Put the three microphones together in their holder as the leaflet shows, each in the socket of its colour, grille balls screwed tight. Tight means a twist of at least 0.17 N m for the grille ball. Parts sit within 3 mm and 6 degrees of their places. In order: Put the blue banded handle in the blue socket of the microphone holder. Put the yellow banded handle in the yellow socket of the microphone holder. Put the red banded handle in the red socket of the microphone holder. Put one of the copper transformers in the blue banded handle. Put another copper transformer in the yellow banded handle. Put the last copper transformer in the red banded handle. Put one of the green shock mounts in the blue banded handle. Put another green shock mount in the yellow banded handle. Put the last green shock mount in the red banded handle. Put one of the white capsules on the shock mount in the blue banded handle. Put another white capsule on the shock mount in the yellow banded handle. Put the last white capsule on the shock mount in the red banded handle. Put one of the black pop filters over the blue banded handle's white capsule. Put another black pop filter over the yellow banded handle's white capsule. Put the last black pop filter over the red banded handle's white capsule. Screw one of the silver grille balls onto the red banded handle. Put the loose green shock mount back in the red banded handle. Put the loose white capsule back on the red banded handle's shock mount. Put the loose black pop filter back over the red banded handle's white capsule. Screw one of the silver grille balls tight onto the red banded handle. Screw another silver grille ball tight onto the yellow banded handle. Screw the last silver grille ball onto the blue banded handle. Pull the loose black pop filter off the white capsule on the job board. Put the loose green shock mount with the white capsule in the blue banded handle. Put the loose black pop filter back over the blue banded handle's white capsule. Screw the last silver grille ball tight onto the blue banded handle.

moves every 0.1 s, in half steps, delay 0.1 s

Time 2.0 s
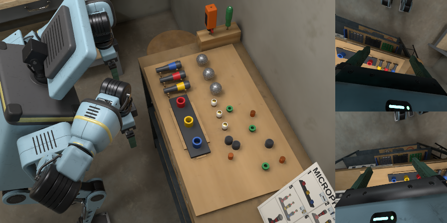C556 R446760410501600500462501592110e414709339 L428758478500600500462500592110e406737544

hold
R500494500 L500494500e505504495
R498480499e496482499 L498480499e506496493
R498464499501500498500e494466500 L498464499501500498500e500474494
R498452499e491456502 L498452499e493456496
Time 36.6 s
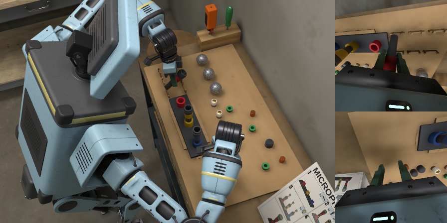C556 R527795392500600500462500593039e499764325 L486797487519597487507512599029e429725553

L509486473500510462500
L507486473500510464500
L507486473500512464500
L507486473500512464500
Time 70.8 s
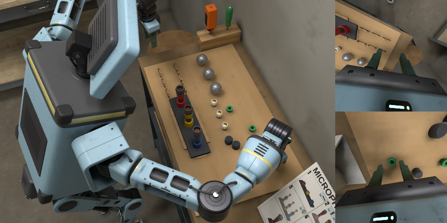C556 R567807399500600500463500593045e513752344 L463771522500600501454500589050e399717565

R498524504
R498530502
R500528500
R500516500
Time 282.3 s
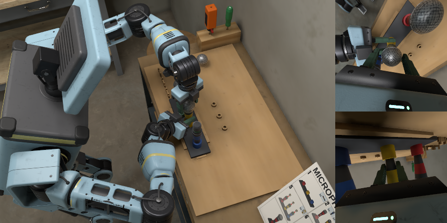C556 R501802450562546564428500570027e472758341 L497784448500600500576500565062e457735514

L500500500500436500500
L500498500500410500500
L500500500500396500500
L500500500500392500500e499486498
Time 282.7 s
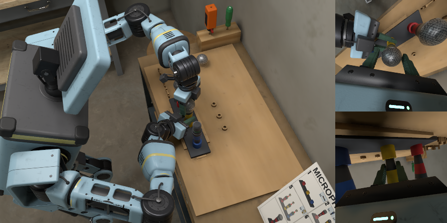C556 R501802450562546564428500570027e472758341 L497784449500600500533500594062e456734514

L500500500500390500500
L502498500498390500500
L500498500498392500500
L500500500500392500500e498486500
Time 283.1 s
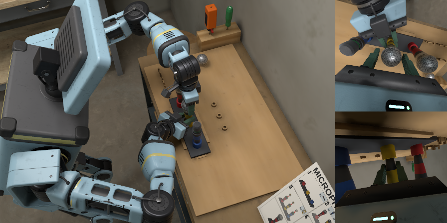C556 R501802450562546564428500570027e472758341 L498784448500600500453500588062e456732514

L500500500500390500500
L500500500498390500500
L500502502498392500500e496484499
L500500500500392500500
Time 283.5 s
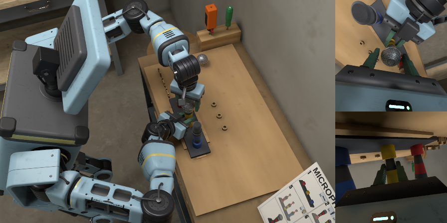C556 R501802450562546564428500570027e472758341 L497784448500600500403500525062e455728513

L500498500500390502500
L502498500498390500500
L500502500500392500500
L500500500500390500500e495478495
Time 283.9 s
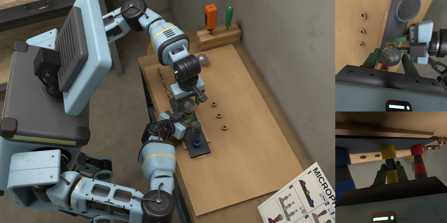C556 R501802450562546564428500570027e472758341 L498784449500600500416500446062e455726513

L500498500500390500500
L500498500500392500500
L500502500500392500500
L500500500500390500500
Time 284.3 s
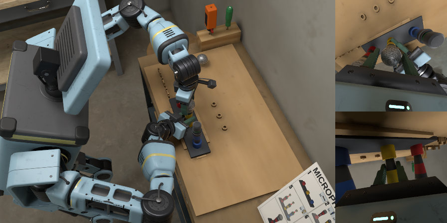C556 R501802450562546564428500570027e472758341 L498784449500600500483500401062e454722512

L500500500500390500500e494478492
L500500500500392500500
L500500500500392500500
L500498500498390500500
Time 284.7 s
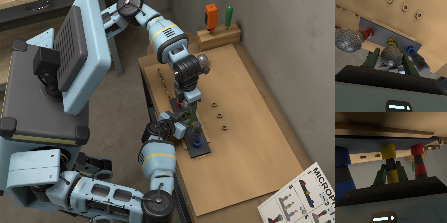C556 R501802450562546564428500570027e472758341 L498784448500600500561500421062e452717510

L500500500498390500500e490472491
L500500500500392500500
L500500500500396500500
L500500500500414500500
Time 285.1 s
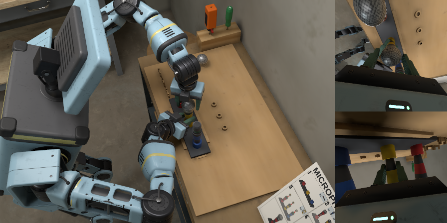C556 R501802450562546564428500570027e472758341 L498784448500600500600500491062e451712508

L500498500500440500500
L500500500500468502500
hold
hold
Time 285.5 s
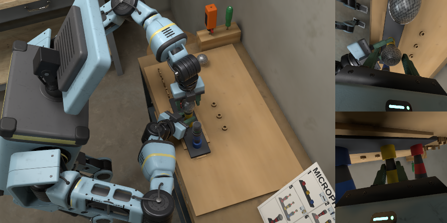C556 R501802450562546564428500570027e472758341 L498784448500600500596500530062e450710506

L500500500500502500460
L500500500500500500460
L500500500500500500460
L500500500500500500490
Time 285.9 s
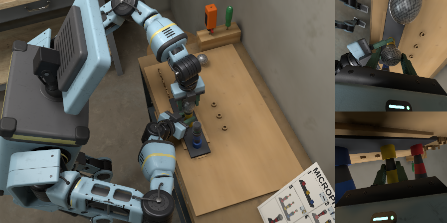C556 R501802450562546564428500569027e472758341 L498784448500600500596500529050e450710506

L500500500500500500490
L500500500500500500490
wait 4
L500500500500534500500
L500500500500568500500
L500500500500588500500
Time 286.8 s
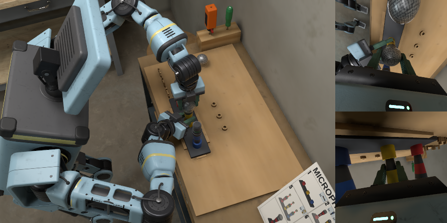C556 R501802450562546564428500570027e472758341 L498784448500600500599500512050e451712507

L500500500500598500500
L500500500500602500500
L500500500500602500500e504516509
L500500500500602500500
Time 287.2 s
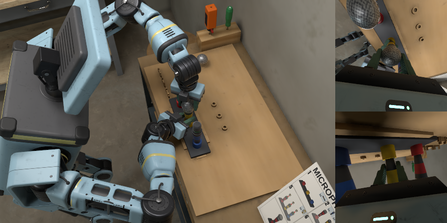C556 R501802450562546564428500570027e472758341 L498784448500600500582500443050e452717510

L500500500500600500500
L500500500500602500500
L500500500500602500500
L500500500500602500500
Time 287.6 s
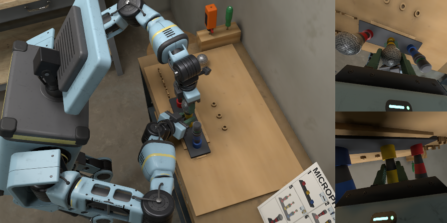C556 R501802450562546564428500570027e472758340 L498784449500600500519500402050e454721512

L500500500500602500500e503512505
L500500500500602500500
L500500500500602500500
L500502500500602500500
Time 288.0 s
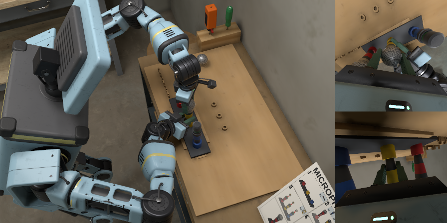C556 R501802450562546564428500570027e472758341 L498784449500600500445500417050e454725513

L500500500500602500500
L500500500500600500500e502508500
L500500500500602500500
L498502500500602500500
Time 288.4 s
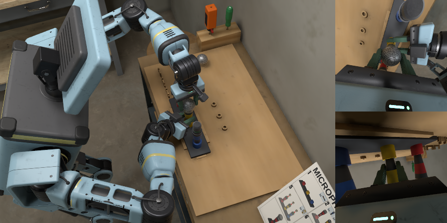C556 R501802450562546564428500570027e472759340 L498784449500600500402500478050e455727513

L498502500500602500500
L500502500502602500500
L500502500502602500500
L500502500500602500500e502506500
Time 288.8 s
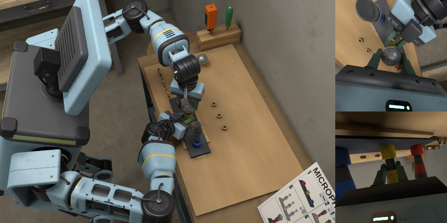C556 R501802450562546564428500570027e472759340 L498784449500600500415500553050e456731514

L498502500500602500500
L498502500500602500500
L498502500502602500500
L500502500502602500500
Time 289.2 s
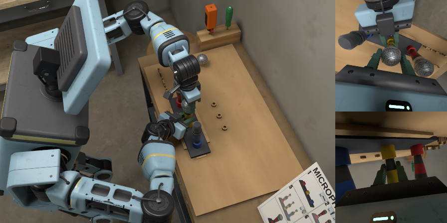C556 R501802450562546564428500570027e472758341 L498784449501600500475500597050e456733514

L500502500500598500500
L500502500500576500500
L500502500500552500500
L500502500502528500500
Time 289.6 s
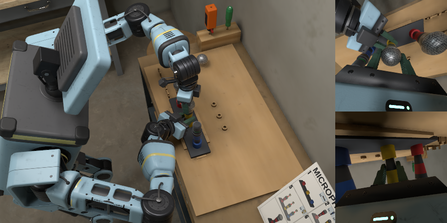C556 R501802450563546563429500571028e472758341 L498784449500600499536501593050e456735514

hold
hold
hold
R501500502500496500523 L500502502500504500520
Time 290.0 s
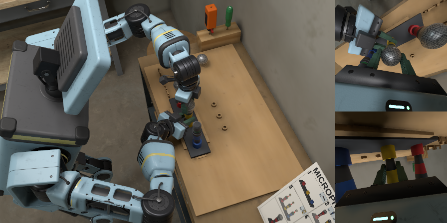C556 R501802450563546563429500571027e472759341 L498784448500600500542500591050e457735514

hold
L500500500
hold
hold
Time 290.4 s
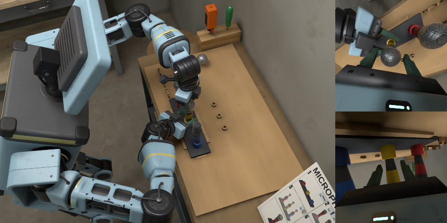C556 R501802450562546564428500570050e472758341 L498784449500600500544500590070e457735514

hold
R485498484 L500478500e496478499
R469496467 L500454500e495468497
R457494456 L500434498500498500500
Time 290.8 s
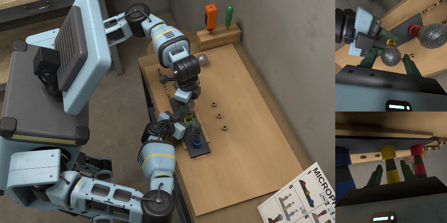C556 R499802448562546564428500570050e471758337 L498781449500600500544500590070e456732513

R455494450 L501430504500496500500
R464496439e476498438 L508450533500486500500
R476496430e469492426 L514474565500476500500
R500496419e457486415 L518504585500472500500
